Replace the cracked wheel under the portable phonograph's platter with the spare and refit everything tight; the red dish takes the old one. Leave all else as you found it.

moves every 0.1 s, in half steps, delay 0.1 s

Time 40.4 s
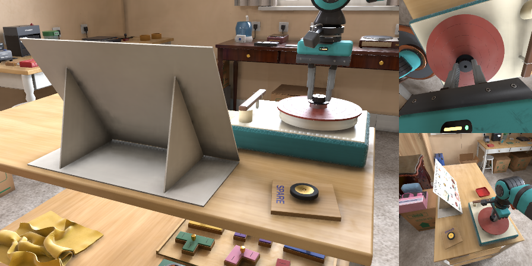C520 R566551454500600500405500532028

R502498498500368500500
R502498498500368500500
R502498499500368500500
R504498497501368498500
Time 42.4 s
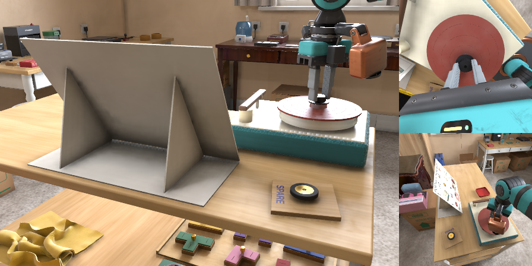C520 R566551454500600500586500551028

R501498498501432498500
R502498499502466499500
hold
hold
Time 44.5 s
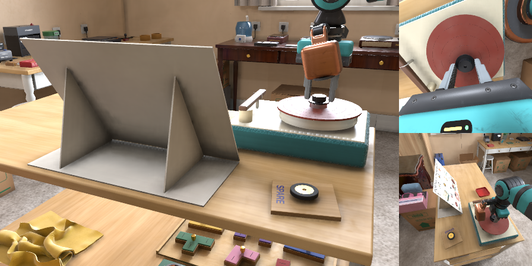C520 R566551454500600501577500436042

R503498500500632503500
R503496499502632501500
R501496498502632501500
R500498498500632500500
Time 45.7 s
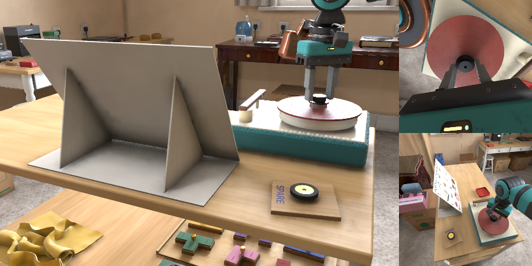C520 R566551454500600500401500485042

R502498500500588500500
R502498500500552500500
hold
hold
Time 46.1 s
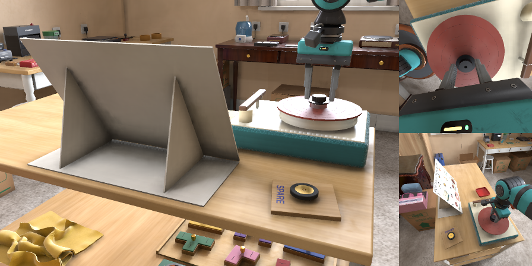C520 R566551454500600500409500542042

R502498499500498500460
R502496499500498500460
R502496499500500500470
hold
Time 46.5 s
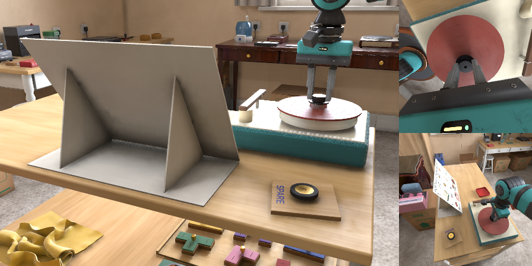C520 R566551454500600500410500543029

R502496499500482500500
R502496499500450500500
R502496499500414500500
R502496499502388499500
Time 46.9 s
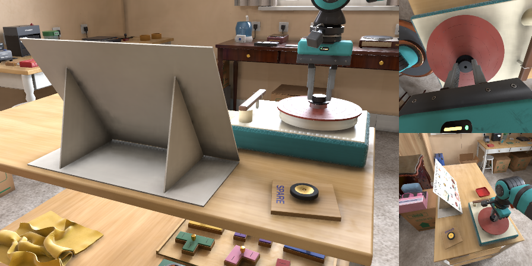C520 R566551454500600500404500528029

R502496500502374500500
R502496500502370500500
R502496498500368500500
R503496499500368500500
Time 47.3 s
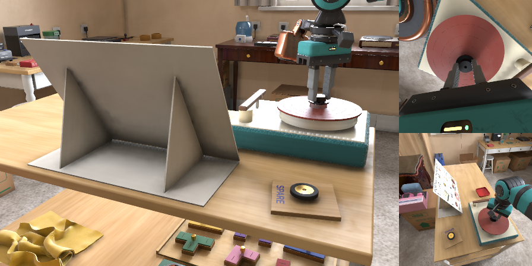C520 R566551454500600500416500446029

R503496499500368500500
R501496499501368499500
R502496499502368499500
R502496499502366499500
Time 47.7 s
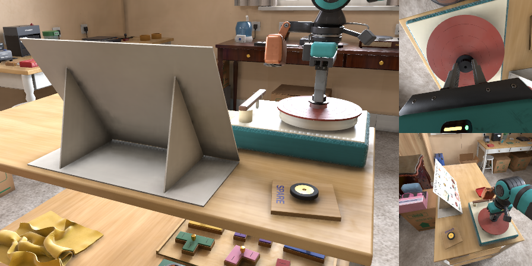C520 R566551454500600500480500402029

R502496500500368500500
R502496498500368500500
R502496498500368500500
R501496498501366498500
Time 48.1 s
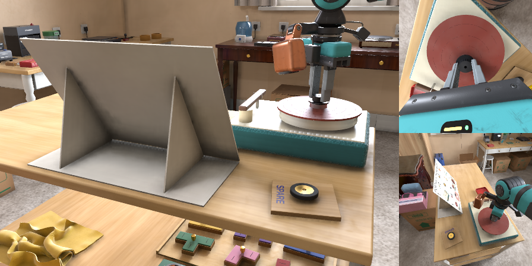C520 R566551454500600500548500412029

R501496498501368498500
R501496499501368499500
R502496499500368500500
R502496499500368500500
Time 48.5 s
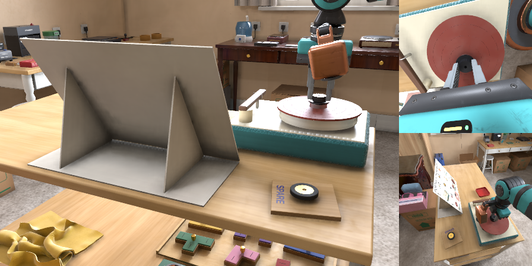C520 R566551454500600501596500473029

R502496498500368498500
R502496498500368498500
R502496499500372498500
R503496499501384498500
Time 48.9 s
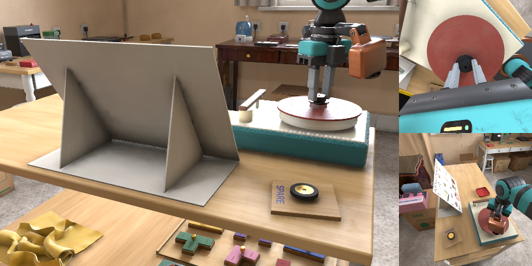C520 R566551454499600500586500551029

R501496498501412498500
R501496499501450499500
hold
hold
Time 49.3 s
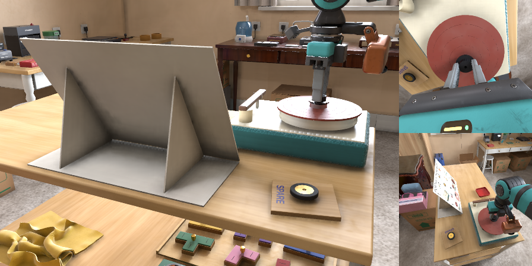C520 R566551454500600500552500585029

hold
R502496499500500500515
R502496499500500500513
hold
hold
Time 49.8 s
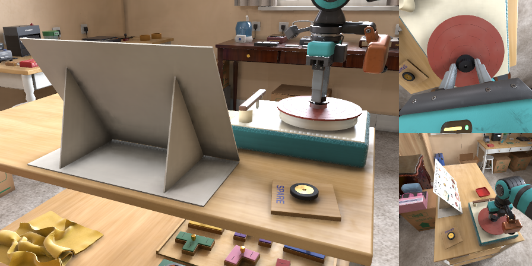C520 R566551454500600500552500586042

R502500499500506500500
R502500499500534500500
R502498499500568500500
R503498501500600500500
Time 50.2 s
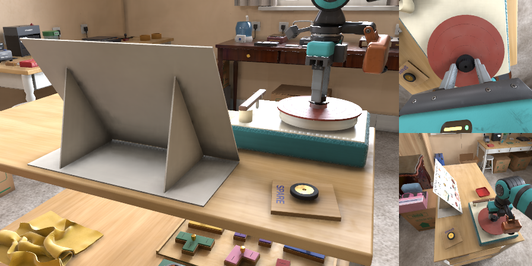C520 R566551454500600500556500583042

R503498500500620500500
R503498500500628500500
R503498499500632500500
R503498499499632502500
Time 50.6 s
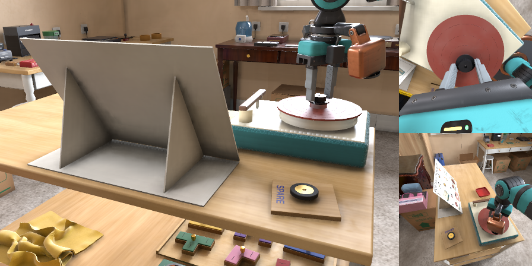C520 R566551454500600500595500531042

R502498498500632502500
R502498500500632502500
R502496499500632500500
R502498499500632500500
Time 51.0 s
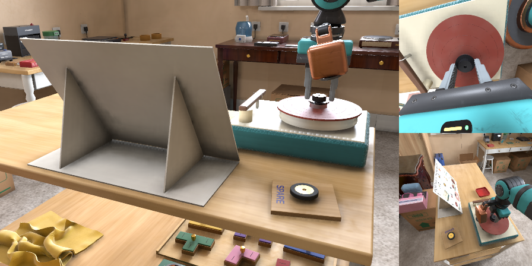C520 R566551454500600500588500453042

R502498499500632500500
R501498498500632503500
R502498501501632503500
R502496501501632502500
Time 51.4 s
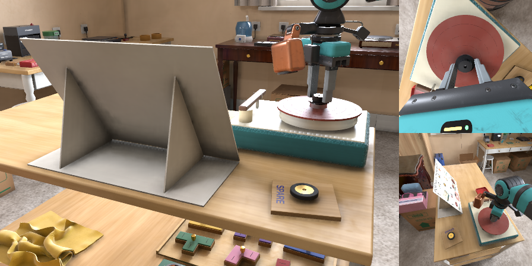C520 R566551454500600500518500402042

R502498500500632500500
R502498498500632500500
R502498499500632500500
R502498499501634502500
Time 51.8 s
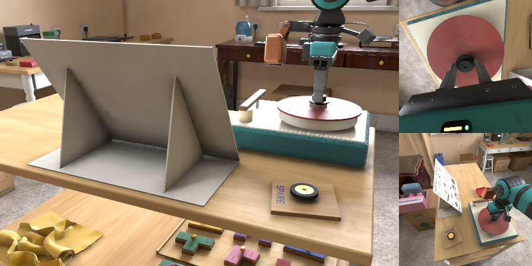C520 R566551454500600500442500419042

R502498499501634502500
R501498498500632500500
R503498499500630500500
R502498500500620500500
